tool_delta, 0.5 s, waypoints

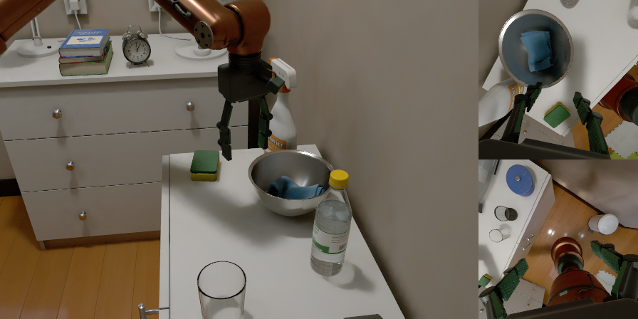R -306 255 256, 0 100 0, -61 0 -79, 138. L 13 510 826, 1 100 1, -88 1 -48, 76. Camera 656, 0 55 83, 100 0 0

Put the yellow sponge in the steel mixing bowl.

R500500500500500500500 L380532508499500542513
